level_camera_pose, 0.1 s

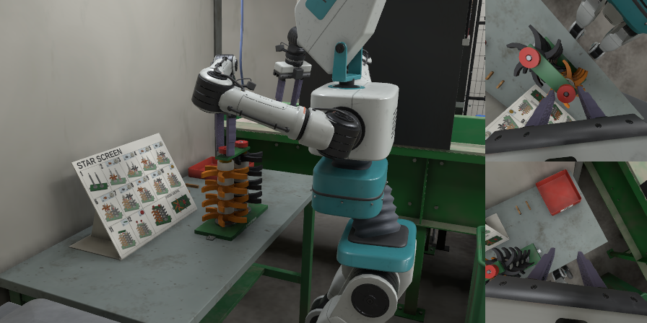R 160 285 1741, -13 96 23, 87 0 49, 57. L -52 370 1431, 0 100 0, 49 0 -87, 58. Base. Camera 630, 0 27 96, 100 -1 0
R540571685487596523587500549057 L487592608500600500549500413058 B500500500

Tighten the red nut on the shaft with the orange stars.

L487592608500600501582500443058
